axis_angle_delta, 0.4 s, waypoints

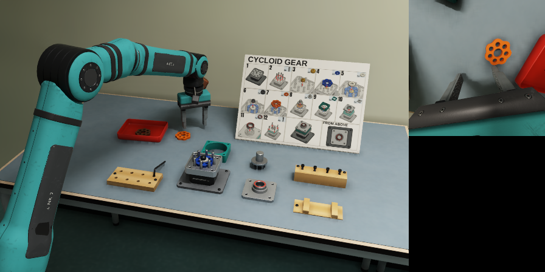R 847 -309 29, 0 0 -100, -45 89 0, 66. Camera -499 -557 749, 86 14 -49, 15 -99 -1

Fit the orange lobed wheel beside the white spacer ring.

position: -4.3 3.9 -0.4; rotation: 0.01 0.01 -1.00 4.1
